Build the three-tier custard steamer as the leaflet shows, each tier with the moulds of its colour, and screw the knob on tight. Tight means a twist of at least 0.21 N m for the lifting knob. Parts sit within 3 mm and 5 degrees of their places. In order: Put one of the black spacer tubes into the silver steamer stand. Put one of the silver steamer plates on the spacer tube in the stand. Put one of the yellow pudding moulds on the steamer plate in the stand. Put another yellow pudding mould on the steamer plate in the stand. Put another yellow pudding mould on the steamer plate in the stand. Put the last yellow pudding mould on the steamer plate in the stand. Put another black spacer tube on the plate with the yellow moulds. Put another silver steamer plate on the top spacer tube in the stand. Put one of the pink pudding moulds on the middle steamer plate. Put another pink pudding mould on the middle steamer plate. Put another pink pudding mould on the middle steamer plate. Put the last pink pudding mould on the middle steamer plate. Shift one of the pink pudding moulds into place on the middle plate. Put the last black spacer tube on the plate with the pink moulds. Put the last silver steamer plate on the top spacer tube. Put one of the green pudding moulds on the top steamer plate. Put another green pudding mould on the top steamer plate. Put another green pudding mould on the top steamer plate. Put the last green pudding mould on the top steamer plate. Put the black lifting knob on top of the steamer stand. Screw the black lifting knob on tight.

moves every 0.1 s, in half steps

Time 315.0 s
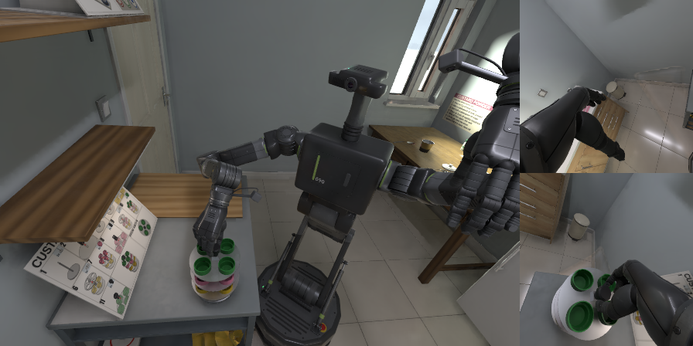C534 R479647366500600501465501406016t516525625i515567626m507545569r490541563l479540556e461630456 L579550319500600500556500583096t515512623i521394624m504394625r487393622l472396602e644560338

Rt499495499i500504499
Rt492498499i507502499
Rt484503500i514497500
Rt482508500i517493500
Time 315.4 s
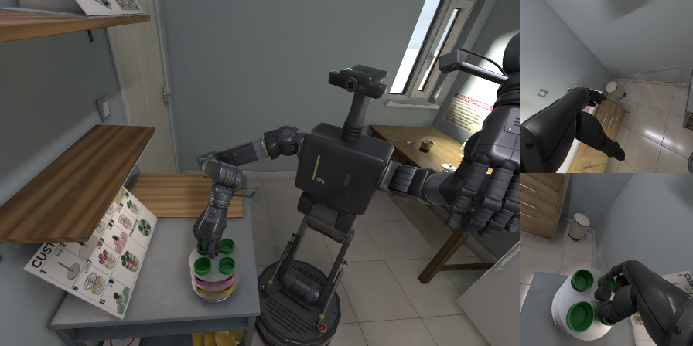C534 R479647366500600501465501406019t505522625i525569625m507545569r490541563l479540556e461630455 L579550319500600500556500583096t515512623i521394624m504394625r487393622l472396602e644560338

Rt488509500i512491500
Rt497510499i503491499
Rt505510500i496490499
Rt508510500i493490498
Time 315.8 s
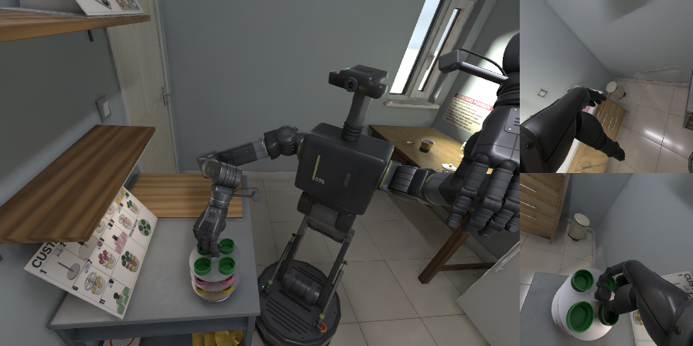C534 R479647365500600501465501406004t499533624i531560625m507545569r490541563l479540556e461630455 L579550319500600500556500583096t515512623i521394624m504394625r487393622l472396602e644560338

Rt508505500i494493498
Rt508504500
Rt509504499i495494497
Rt510504499i493494497
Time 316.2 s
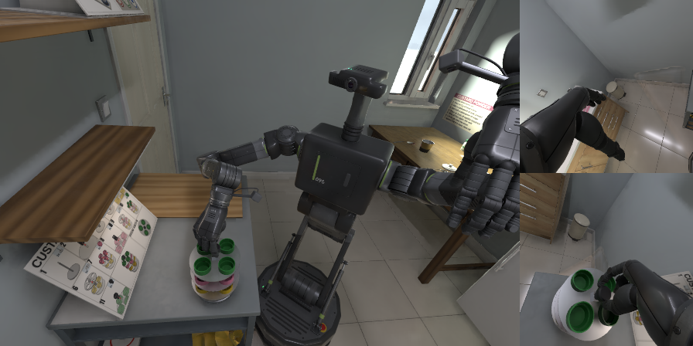C534 R479647365500600501465501406007t503531624i529562625m507545569r490541563l479540556e461630455 L579550319500600500556500583096t515512623i521394624m504394625r487393622l472396602e644560338

Rt511505498i492494497
Rt512506498i492494497
Rt512507497i492492497
Rt511509498
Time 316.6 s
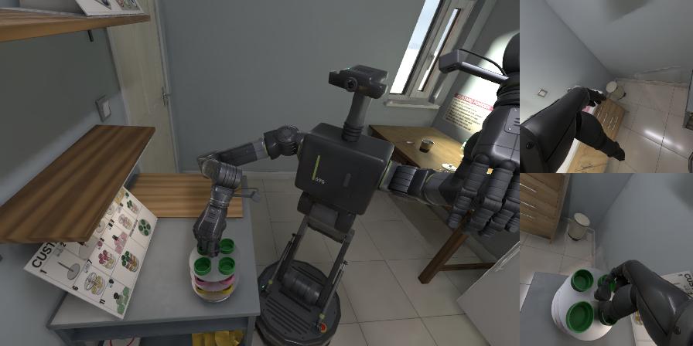C534 R479647365500600501465501406014t512526624i518566625m507545569r490541563l479540556e461630455 L579550319500600500556500583096t515512623i521394624m504394625r487393622l472396602e644560338

Rt509510498i496491498
Rt504499500i497501500
Rt503496500i498504500
Rt501496500i499505500
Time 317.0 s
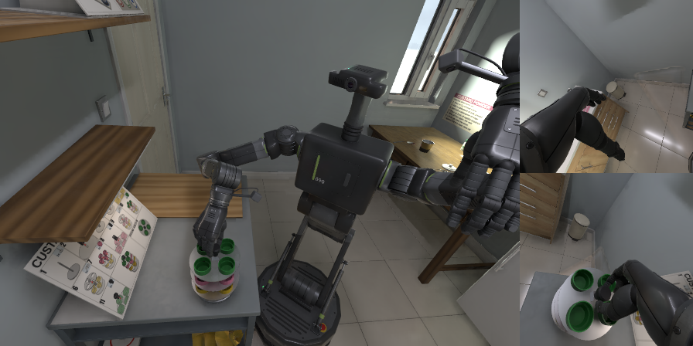C534 R479647366500600501465501406019t517523625i514569625m507545569r490541563l479540556e461630456 L579550319500600500556500583096t515512623i521394624m504394625r487393622l472396602e644560338

Rt495497500i504503500
Rt487501500i512499500
Rt482506500i517494500
Rt484509500i515492500
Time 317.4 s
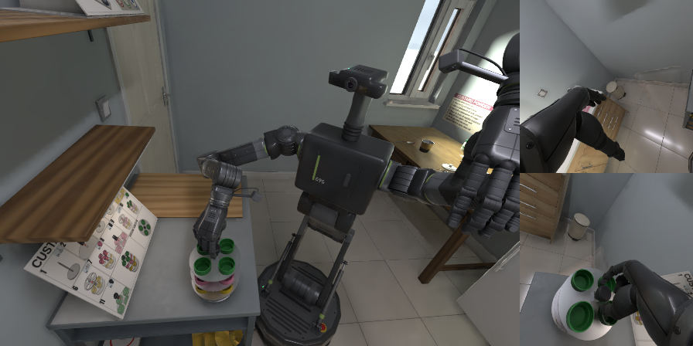C534 R479647366500600501465501406019t505523625i526569626m507545569r490541563l479540556e461630455 L579550319500600500556500583096t515512623i521394624m504394625r487393622l472396602e644560338

Rt493509499i507491499
Rt502510499i498490498
Rt508511499i494489498
Rt509506500i494492498
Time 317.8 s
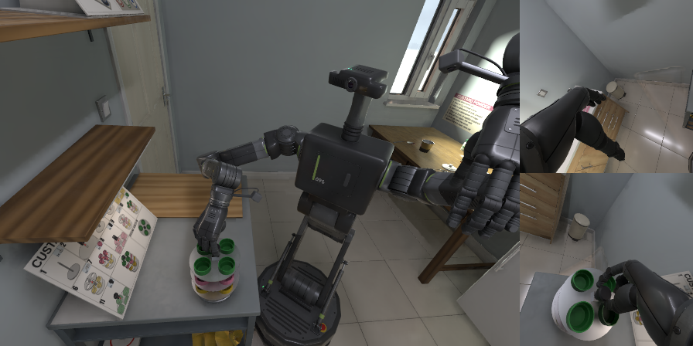C534 R479647365500600501465501406003t500534624i531559625m507545569r490541563l479540556e461630455 L579550319500600500556500583096t515512623i521394624m504394625r487393622l472396602e644560338

Rt508504500
Rt508504500i494494498
Rt509503499i493495497
Rt511504498i492495497
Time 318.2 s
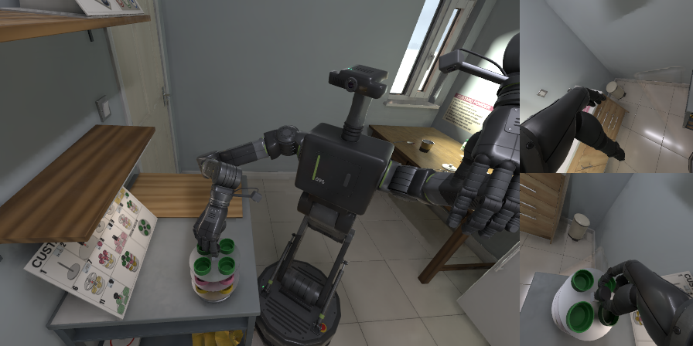C534 R479647365500600501465501406008t504531624i527562625m507545569r490541563l479540556e461630455 L579550319500600500556500583096t515512623i521394624m504394625r487393622l472396602e644560338

Rt512505498i492494497
Rt512506498i492493498
Rt511508498i493492498
Rt510509498
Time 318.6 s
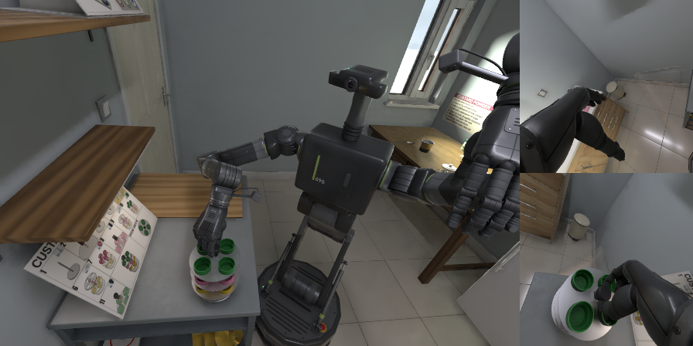C534 R479647365500600501465501406014t512526624i518566626m507545569r490541563l479540556e461630455 L579550319500600500556500583096t515512623i521394624m504394625r487393622l472396602e644560338

Rt505499500i496500500
Rt503497500i498503500
Rt503495500i499504500
Rt499497499i502503499
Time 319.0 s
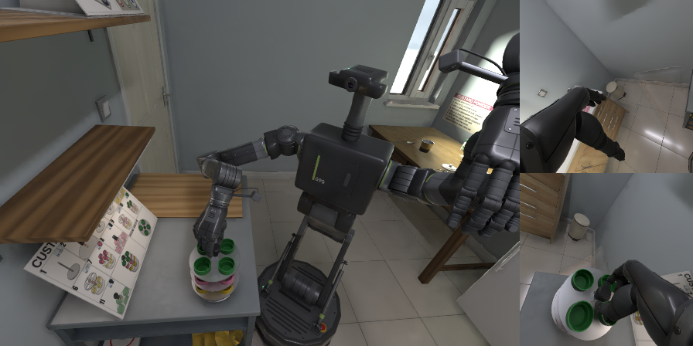C534 R479647366500600501465501406020t517522625i515570626m507545569r490541563l479540556e461630455 L579550319500600500556500583096t515512623i521394624m504394625r487393622l472396602e644560338

R501500502t491499499i509501499
Rt483504500i515496500
R501498502t482508500i516493500
Rt489509500i510492500
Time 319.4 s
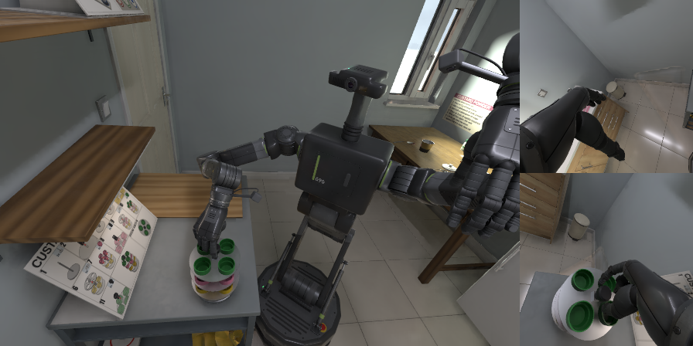C534 R479647366500600501465501406014t499526624i532566625m507545569r490541563l479540556e461630455 L579550319500600500556500583096t515512623i521394624m504394625r487393622l472396602e644560338

Rt498510500i501491499
R501498502t506511499i495490498
Rt508510499i493490497
Rt508505500i495493498
